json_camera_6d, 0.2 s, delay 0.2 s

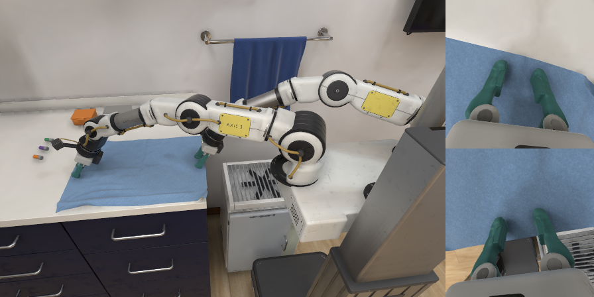R -82 39 893, -47 71 52, -13 -64 76, 33. L -477 68 854, -57 67 47, -12 -64 76, 30. Camera 1523, 1 -77 -64
{"right": {"position": [-0.082, 0.039, 0.893], "rotation": [-0.872, -0.294, -0.391, -0.126, -0.638, 0.760], "gripper": 0.033}, "left": {"position": [-0.477, 0.068, 0.854], "rotation": [-0.811, -0.379, -0.446, -0.121, -0.637, 0.761], "gripper": 0.030}}

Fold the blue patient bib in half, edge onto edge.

{"right": {"position": [-0.082, 0.043, 0.897], "rotation": [-0.873, -0.295, -0.389, -0.122, -0.639, 0.759], "gripper": 0.030}, "left": {"position": [-0.477, 0.073, 0.858], "rotation": [-0.805, -0.381, -0.455, -0.125, -0.640, 0.758], "gripper": 0.030}}
